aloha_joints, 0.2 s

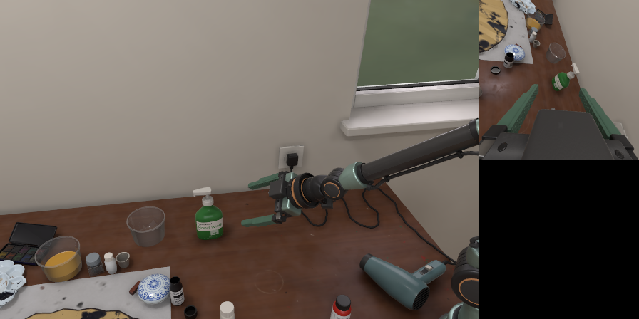R joints 0 -3 135 -6 -38, 482 3 235, 81 1 -58, 36 -79 50, 80. Camera 104 546 769, 51 -68 -53, -80 -60 -1
[-0.007, -0.050, 2.349, -0.107, -0.657, 1.00]

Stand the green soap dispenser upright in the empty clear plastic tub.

[0.026, 0.190, 2.259, -0.327, -0.385, 1.00]
